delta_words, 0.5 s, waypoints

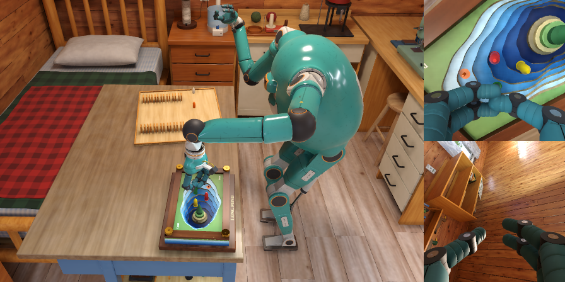R 46 577 1742, -42 -56 -72, 87 -47 -15, 20, tips 0 -20 145, 12 18 147, -12 18 147. L -49 862 835, 0 100 0, -64 0 -77, 0, tips 0 3 124, 12 -1 127, -12 -1 127. Base. Camera 1765, 0 62 78, 100 0 0

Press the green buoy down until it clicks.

R left 1 up 1 near 1 tipaway 0 open 1i500500500m500501500 L right 1 down 15 tipright 1t500494497i500505497m500506497
